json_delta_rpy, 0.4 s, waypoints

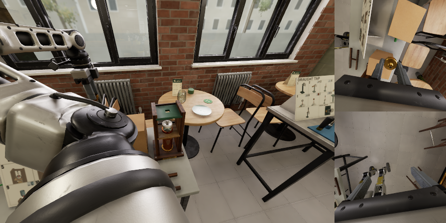R 324 -303 325, 0 0 -100, 0 -100 0, 110. L 23 637 357, 0 0 -100, 27 96 0, 33. Base. Head 60 35. Camera 84 76 588, 41 71 -58, 87 -50 0

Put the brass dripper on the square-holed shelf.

{"right": {"position": {"x": -0.3, "y": -0.1, "z": 0.2}}, "left": {"position": {"x": -0.2, "y": -0.1, "z": 1.0}, "rotation": {"roll": 0.1, "pitch": -0.1, "yaw": 0.0}, "grip": 0.00}, "base": {"forward": 0.2, "left": 0.0, "turn_left": -10.3}, "head": {"pan": -0.1, "tilt": 0.0}}
